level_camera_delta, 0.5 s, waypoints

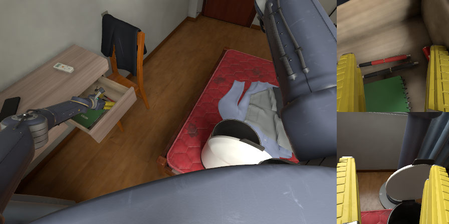R 433 408 212, -59 23 -78, -80 1 60, 110. L -383 807 628, 36 66 67, 77 19 -60, 110. Camera 848, 0 84 55, 100 0 0

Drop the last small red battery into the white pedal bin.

R500500500 L498493499500469506501
